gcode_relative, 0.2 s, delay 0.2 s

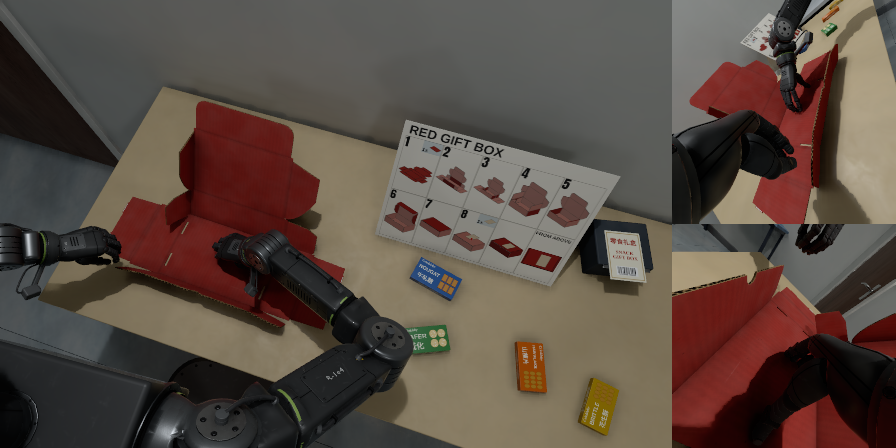R 409 -30 12, 2 5 -100, 17 98 5, 81, tips 12 -16 100, 17 89 104, 3 90 105, -10 90 102, -23 88 86. L 324 197 120, 6 -7 -100, -62 78 -9, 3, tips 13 -32 104, 18 -47 105, 3 -47 105, -11 -48 102, -23 -50 92. Base. Camera 140 -334 1027, 38 9 -92, 24 -97 0

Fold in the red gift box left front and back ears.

T1 G91 G1 X0.0 Y0.0 Z0.0 A0.0 B0.0 C0.0 S77.2
T2 G91 G1 X-10.6 Y-10.9 Z-27.3 A0.4 B0.2 C-1.8 S3.3
